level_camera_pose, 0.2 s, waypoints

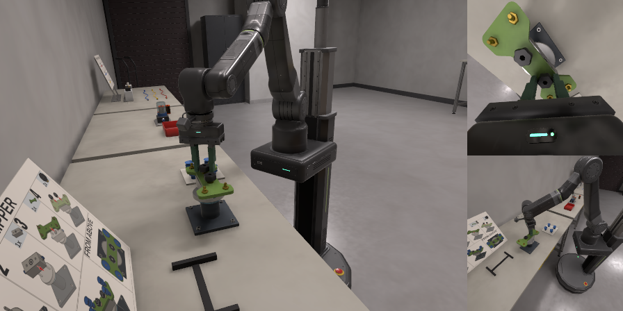R -94 321 774, 0 100 0, -96 0 27, 33. Base. Camera 1323, -2 35 94, 100 5 0
R477580444500600500404500527033 B500500500

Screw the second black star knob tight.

R477580444500600500404500527039
